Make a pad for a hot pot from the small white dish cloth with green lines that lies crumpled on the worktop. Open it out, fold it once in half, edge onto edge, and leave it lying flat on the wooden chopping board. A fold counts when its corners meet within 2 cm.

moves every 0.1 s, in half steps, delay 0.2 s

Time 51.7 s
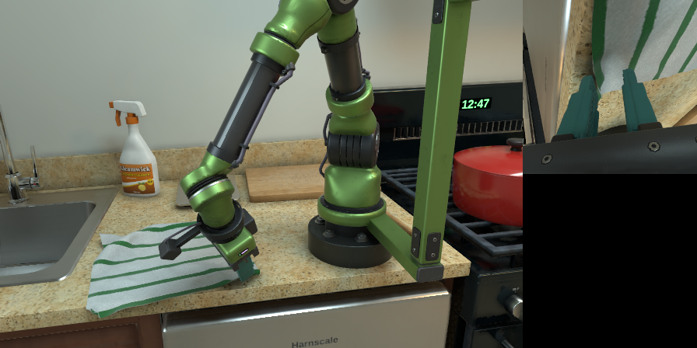C518 R490588400511586550440465572028e526476390

R462452502492450491500
R451464515488434484500
R449470523486426480500
R445472525486424480500
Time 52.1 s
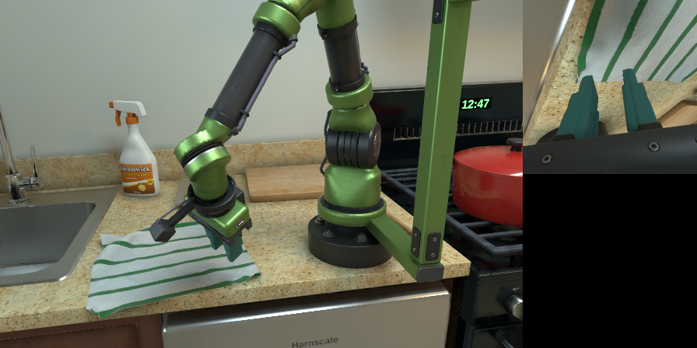C518 R484579400502588548420472554028e527472399

R445472525485424483500
R447472524485424483500
R449472523486424480500
R449472523486424480500
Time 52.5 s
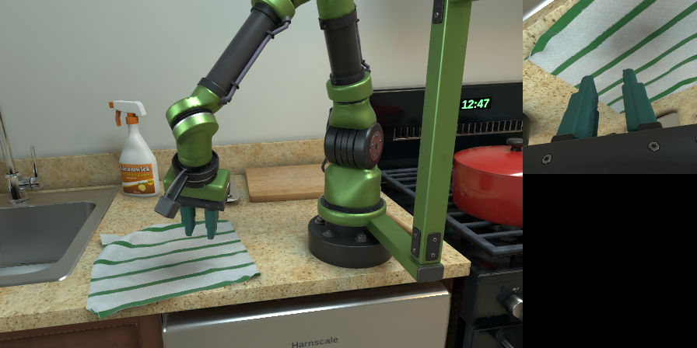C518 R473573405491593536401488505028e529468410

R449472523487424482500
R449472523487424482500
R450472522487424482500
R451472524487422482500
